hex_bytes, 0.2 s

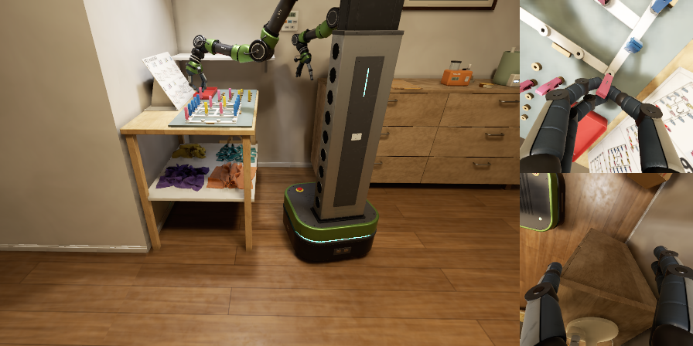R 307 321 1967, 6 100 3, -50 0 86, 126, tips 0 -75 146, 12 74 147, -12 74 147. L -339 332 1584, 13 99 2, -89 13 -44, 0, tips 0 8 144, 12 -14 147, -12 -4 145. Base. Camera 1188, 0 48 88, 100 0 0

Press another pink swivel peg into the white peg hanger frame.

800800800800800800000800800800800800800800800800800800800800800800FFF80083A8218007DA8198007D2820800800800
